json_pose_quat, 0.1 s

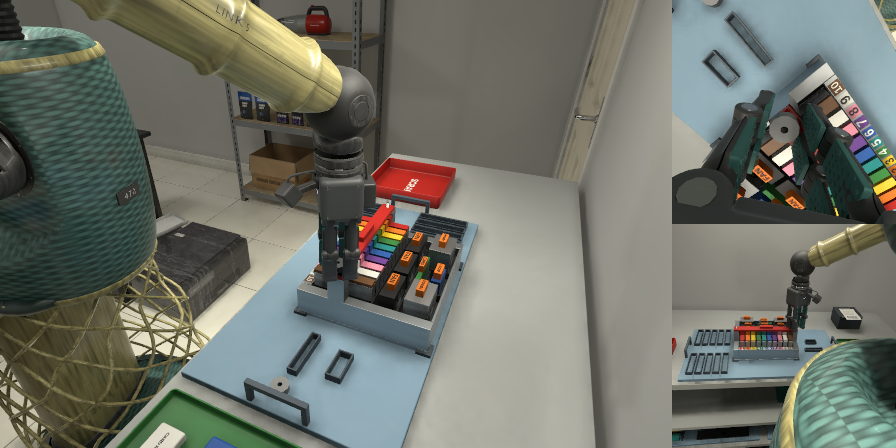R 658 -121 1012, -1 -1 -100, -38 92 0, 29. Base. Camera 784 -605 1372, -22 83 -51, 97 25 -1
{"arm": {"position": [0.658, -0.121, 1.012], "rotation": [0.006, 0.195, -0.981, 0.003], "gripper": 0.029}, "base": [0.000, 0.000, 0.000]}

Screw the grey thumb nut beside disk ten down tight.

{"arm": {"rotation": [0.006, 0.194, -0.981, 0.004], "gripper": 0.001}}
